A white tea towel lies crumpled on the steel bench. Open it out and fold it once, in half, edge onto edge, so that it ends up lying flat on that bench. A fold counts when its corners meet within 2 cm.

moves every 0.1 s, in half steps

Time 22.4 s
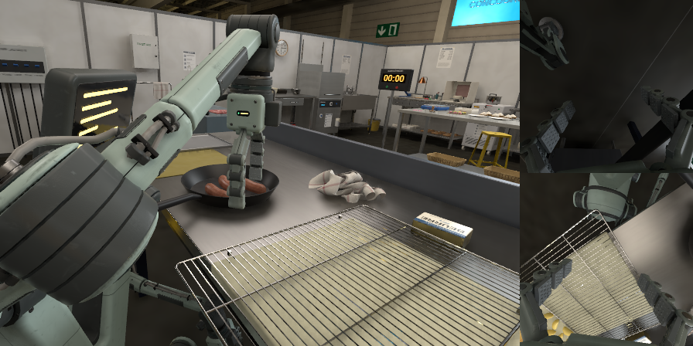C518 R492546366500600500520500598116e465524295 L484718423527596505531486594116e387653448

hold
R500494500 L500494500
R500482500e500482500 L500482500e500482500
R500466500e502466499 L500466500e500464500
R500454500e500456500 L500456500e500456500
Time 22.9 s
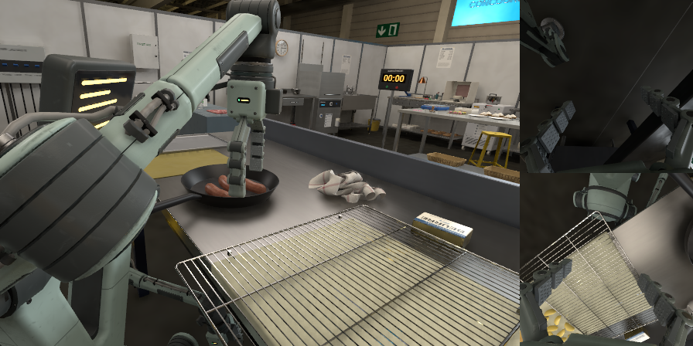C518 R492540366500600500520500598116e464519296 L484712423527596505531486594116e387649448

R500450500e497454504 L500448500e501458502
R500452500e497456504 L500452500e501460502
R500460500e500460500 L500460500e500462500
R500464500e502462499 L500464500e500462500
R500464500e501462497 L500464500e500460500
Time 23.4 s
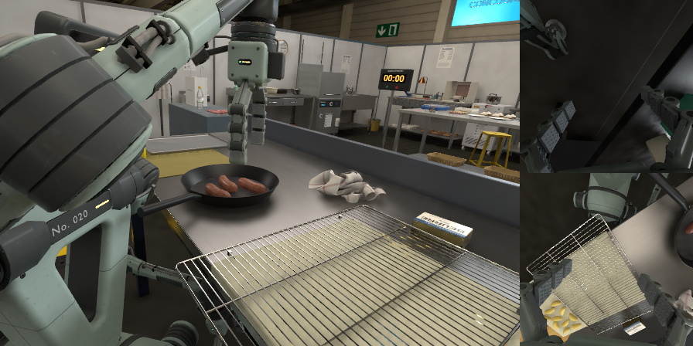C518 R492528366500600500520500598116e464508296 L484700423527596505531486594116e387638448

R500472500e502464495 L500472500e501460497
R500488500e502480495 L500486500e501476497
hold
hold
hold
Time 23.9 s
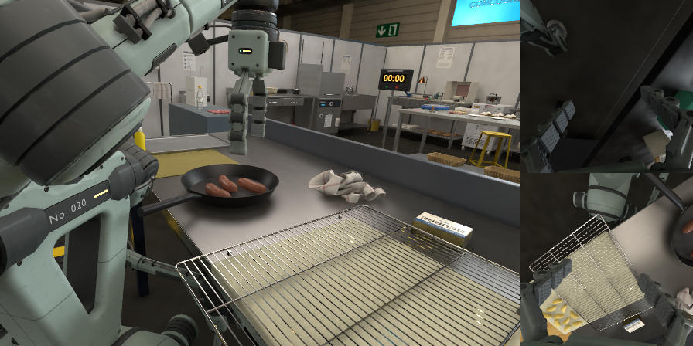C518 R492526366500600500520500598116e464503295 L484697423527596505531486594116e387633448

hold
R500498500
L498502505
L495504516501496502500
L489508531503492505500e494498496
L479514547503490510500e489496492
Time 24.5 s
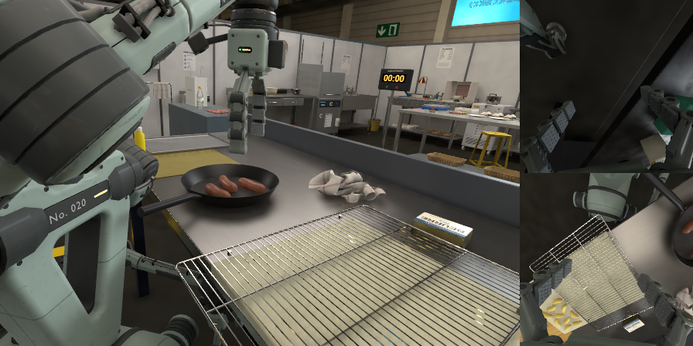C518 R492525366500600500520500598116e464503296 L482698427525597507529486595116e386632448

L468518564505486513500e484494495
L454522577506482515500e479492495
L444522592505478518500e476492492
L430520604506474521500e475490490
L413518610506472524500e472486490
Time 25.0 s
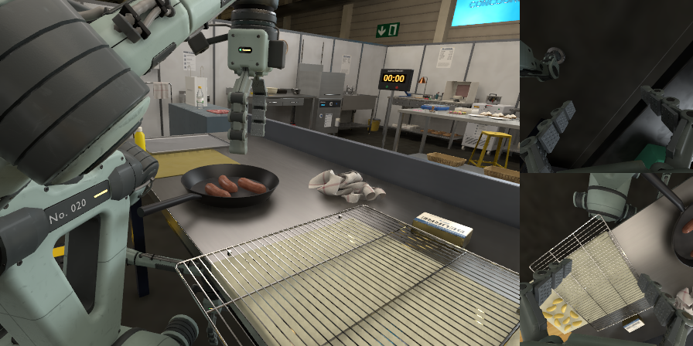C518 R492525366500600500520500598116e464503295 L468704450507599513513486598116e380630446

L394514617507470526500e468484490
L379506618505466527500e465482489
L362498616503464528500e462480488
L348488612503462528500e462478488
L337478604502460526500e461476486
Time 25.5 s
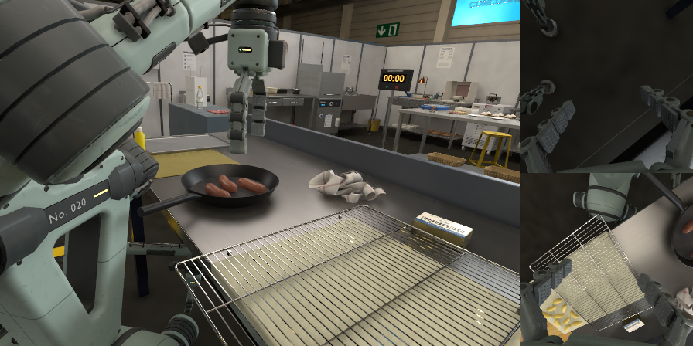C518 R492525366500600500520500598116e464503295 L432705482478597513484484597116e370624443

L327464596504458525500e460474484
L321452581503458523500e460472484
L321442567499458521500e461470486
L323432555500458518500e463468485
L331426539501458515500e465468484
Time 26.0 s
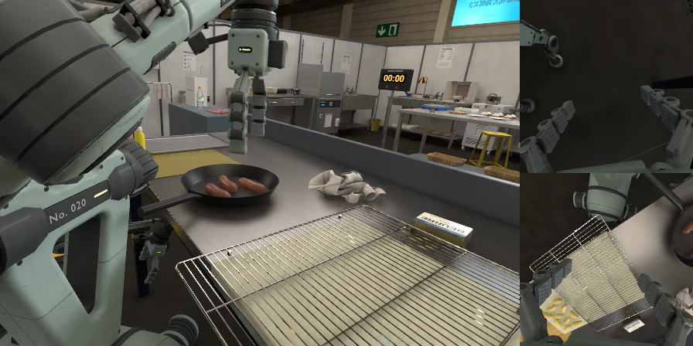C518 R492525366500600500520500598116e464503296 L383690503457590498450478584116e358616438

L340420526502460513500e467468483
L353416515503464510500e469468484
L366414506504466507500e470468486
L382418498503470505500e475470486
L398424494505474504500e478472487
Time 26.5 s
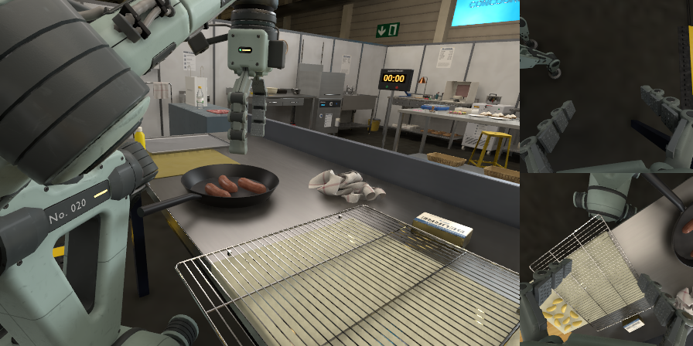C518 R492525366500600500520500598116e464503296 L343667506455588484426473561116e350607434

L412432491505476504500e481476489
L427440490504480503500e484480490
L444448491504484500500e488482490
L459460490503488501500e492486493
L472474494503492501500e494490496
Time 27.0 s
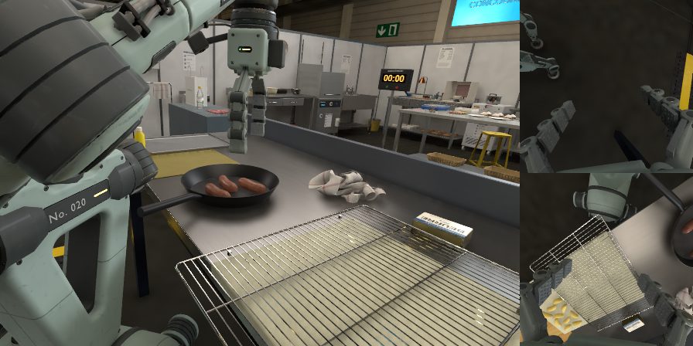C518 R491525366500600500520500598116e464503295 L325651503458588479416471546116e346601431

L485486497e496496497
hold
hold
hold
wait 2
L499500503501500502500
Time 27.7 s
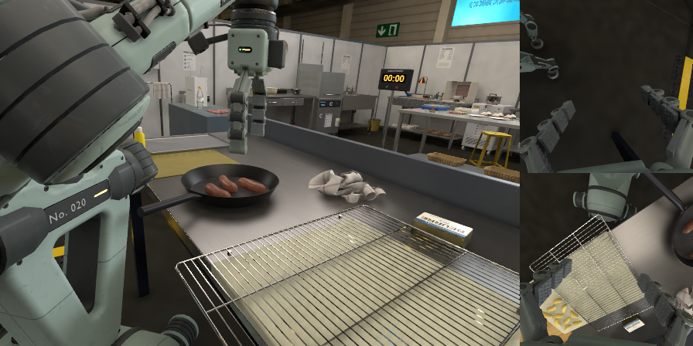C518 R492525366500600500520500598116e464503295 L323650503458588479415470544116e345601430

L499500503502498504500
L497498504502498504500e505510502
L498498505503498505500e508512503
L498498505504496507500e508512503
L496498506506496508500
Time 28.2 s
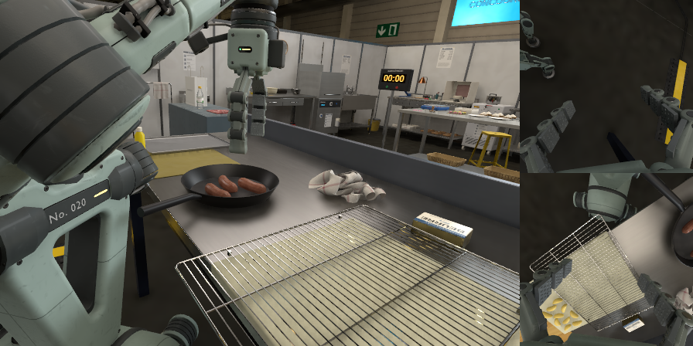C518 R491525366500600500520500598116e464503296 L322649504455587480416465541116e347603431

L496498509506496508500e510514502
L496496509505494509500e514518506
L496496509505494511500e514520506
L495496507508494512500e514520502
L495494507509492513500e517522503
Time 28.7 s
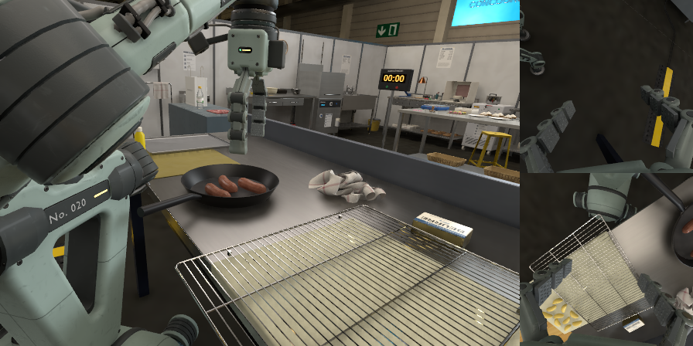C518 R492525366500600500520500598116e464503295 L321648506448584483417455534116e350608432

L494492510509490513500e518522504
L495490507512490514500e519524506
L495488507513488516500e522526504
L494486505513486516500e524526508
L494484505514484518500e526526507
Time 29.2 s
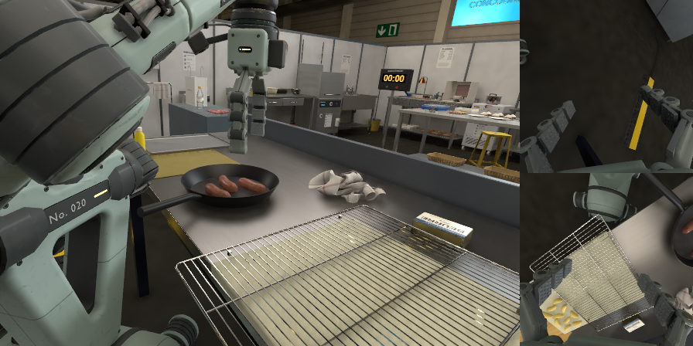C518 R492525366500600500520500598116e464503296 L319645508438577486422441519116e356615434

L496482505516482519500e529528508
L496476505521480519500e531528509
L496472505524476521500e533528512
L498466505530470523500e536526518
L500458509539464523500e539526523
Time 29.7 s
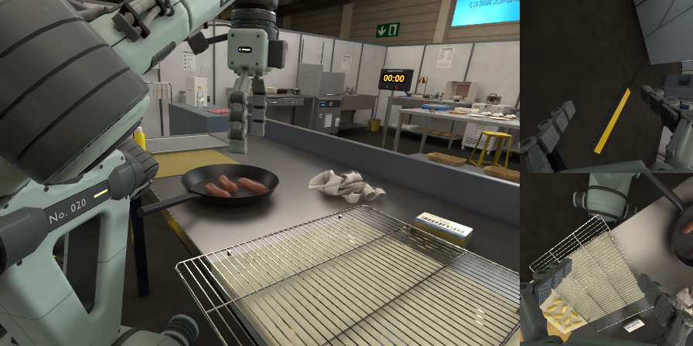C518 R491525366500600500520500598116e464503295 L318639509428568486432427492116e365622437

L500452513548460523500e539522527
L502450517553458520500e534518532
L504450521556460516500
L505448522557462516500
L504448525558464513500e521502532
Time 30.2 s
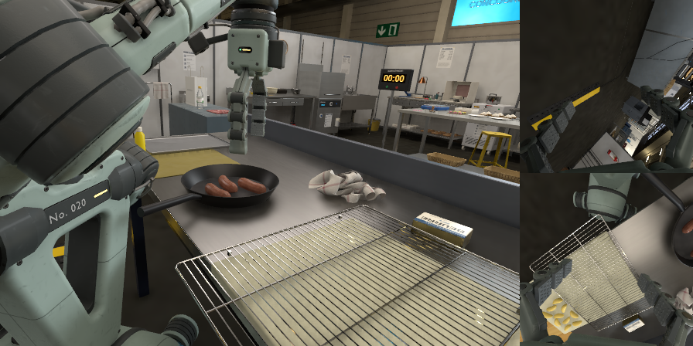C518 R492525366500600500520500598116e464503295 L319625514421561489460436435116e374627446

L504448525562466511500e516498532
L504448525563466508500e517498534
L504448525563464508500e519496537
L504444525564464507500e517492538
L506444524567464504500e516492537
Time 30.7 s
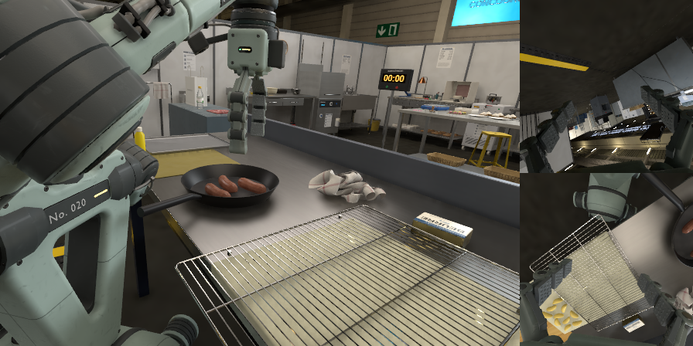C518 R491525366500600500520500598116e464503296 L320610521418557496494485401116e379625457

L506444520569464503500e518492536
L505442518571464502500e519490537
L504442516571462502500e519488537
L502444513572460499500e521486536
L502444508573460498500e521486536
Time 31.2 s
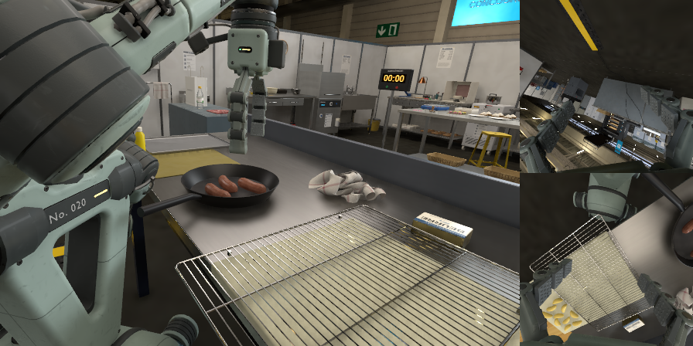C518 R491525366500600500520500598116e464503295 L321593526417555505532556424116e385622468

L503444505575460497500e521486536
L502444504576460495500e524484537
L498438501579460496500e524480537
L496428497580460499500e522480534
L492398493589466511500e516480532
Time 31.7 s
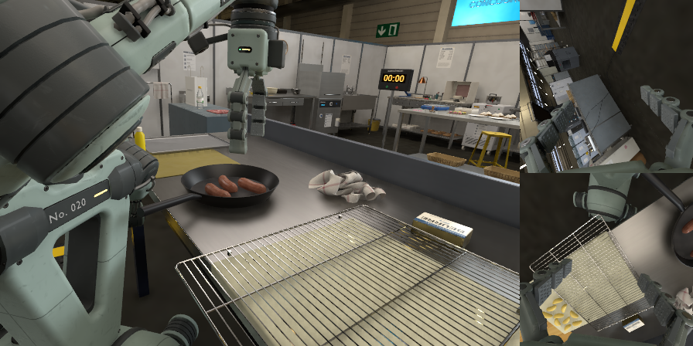C518 R491525366500600500520500598116e464503295 L321577527415552512551586491116e391617478

L489338483583484538500e502486517
L503294476545508574500e478498491
L541288479497524598500e460512466
L582310489464524610500e454522449
L618346502454518611500e458526441
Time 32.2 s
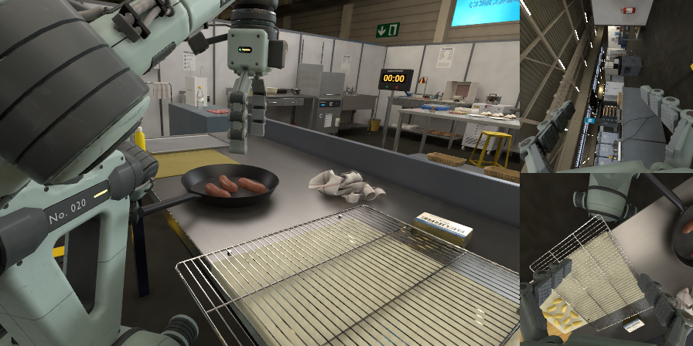C518 R492525366500600500520500598116e464503296 L328524522407482533489597523116e385616476

L647388515452514608500e468530438
L670432530457516601500e486536438
L694482549465530590500e519548441
L697526561478546563500e561560453
L673548557492556529500e591556467
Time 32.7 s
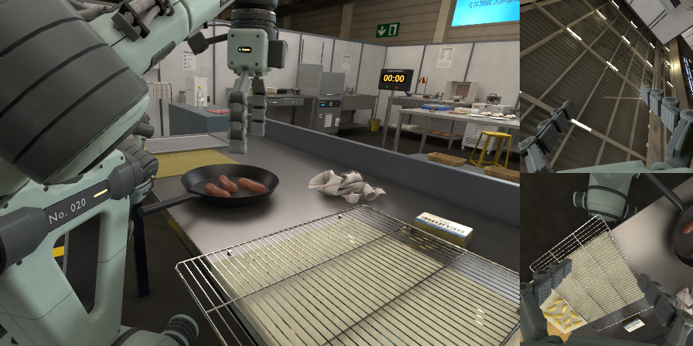C518 R491525366500600500520500598116e464503295 L376510532458437565421561508116e389627462

L644546545502560504500e603546477
R504502503 L505500502500500500500
hold
hold
R505502502
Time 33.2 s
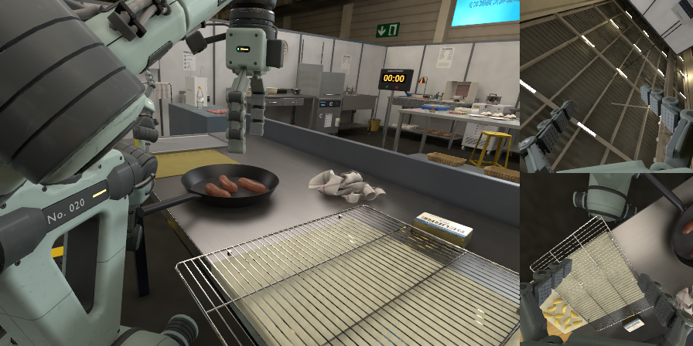C518 R491525366500600500520500598116e464503296 L381512534464436568421559514116e394630462

hold
R505502502 L505502502
Le487498497
Le479496495
Le478494496
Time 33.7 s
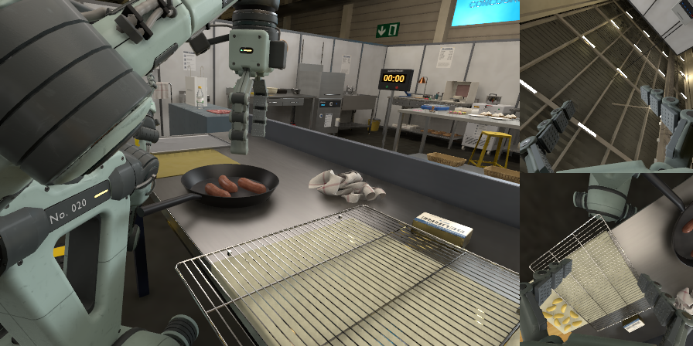C518 R492525366500600500520500598116e465503296 L382512534464436568421559514116e391629461

hold
hold
hold
hold
L497504504497496508500
L496506509496492518500
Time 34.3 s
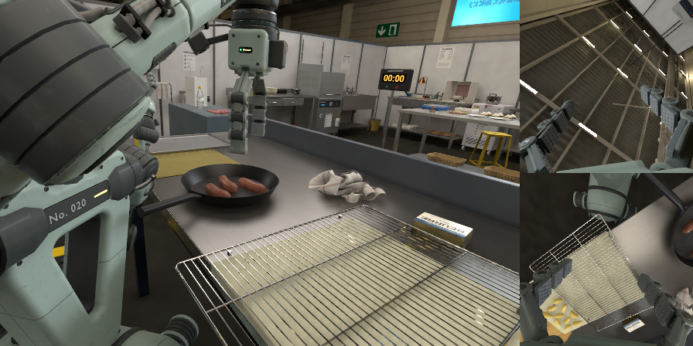C518 R492525366500600500520500598116e464503296 L381512534465436568419557512116e389629460

L489506510493490526500
L488506511493490530500
L489498510496488531500
L496486509499490532500
L505470509504494534500e445470490
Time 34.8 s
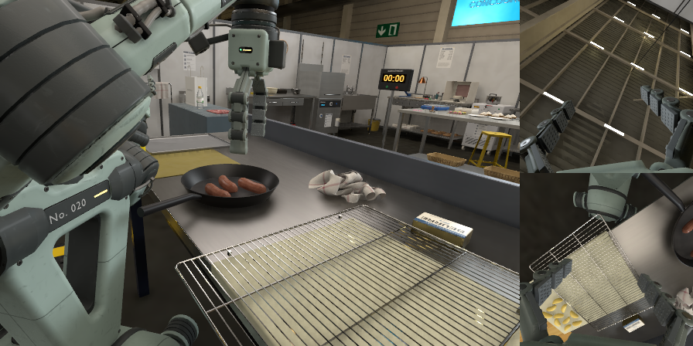C518 R492525366500600500520500598116e464503296 L379512537477430568405532501116e375625452

L511458508508498534500e454466501
L517458511510498533500e462466508
L520460512510498533500e465466511
L522464511508500534500e469468509
L519470511507502532500
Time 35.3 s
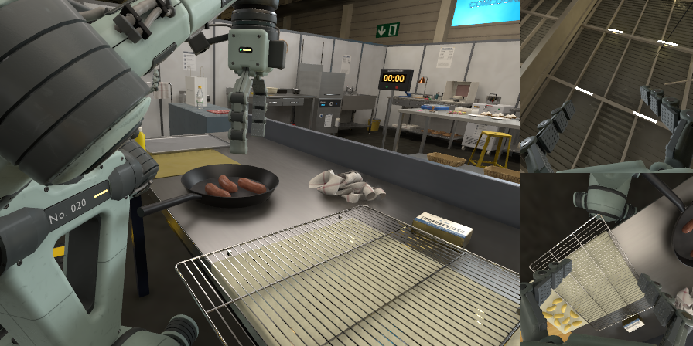C518 R492525366500600500520500598116e464503296 L384500540501421561400499501116e364616454

L513482507504502521500
L505496502501500506500
hold
L500500500
hold
hold
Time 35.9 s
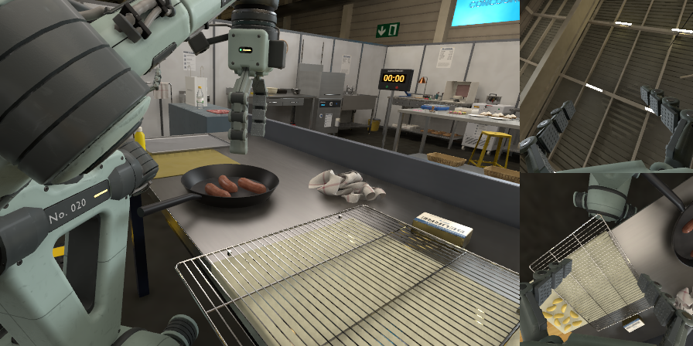C518 R492525366500600500520500598116e465503296 L385498541508420560400491501116e362613454

L509490509503502514460
L519482515504502529460
L521484519505502536460
L522488520503502537500
L521494523502504535460
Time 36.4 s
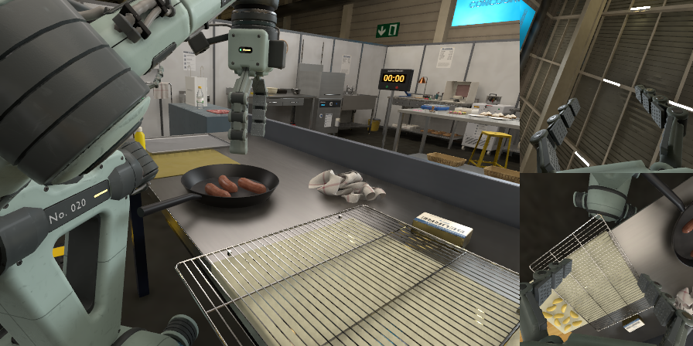C518 R492525366500600500520500598116e464503296 L390495545529423557406466502096e357606457

L518500522499504534460
L515506524499504534473
L511512526498504535500
L510518529495504534500
L507522530492506533500
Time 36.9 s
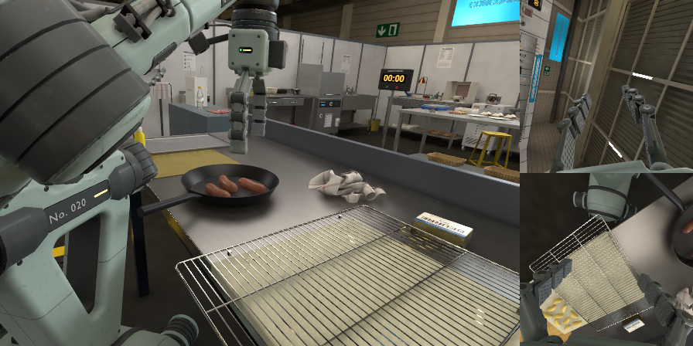C518 R492525366500600500520500598116e465503296 L394497553556439556423436507055e350594459

L502526530492506533500e480452508
L497530529491506534500e489462514
L496534527488508533500e503474528
L497538529487510531500e517484541
L499542530486512530500e526488550
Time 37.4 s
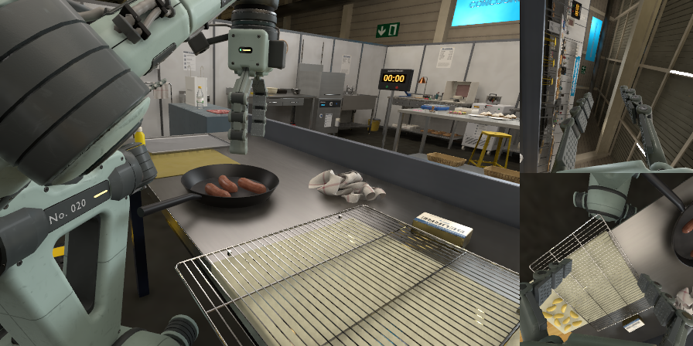C518 R492525366500600500520500598116e464503296 L393506561576466555448417520054e349586465

L505546527484514526500e530486554
L515550524483518524500e535486554
L529550521482522523500e540486556
L550544519485524519500e546484559
L566534515489526517500e552484558
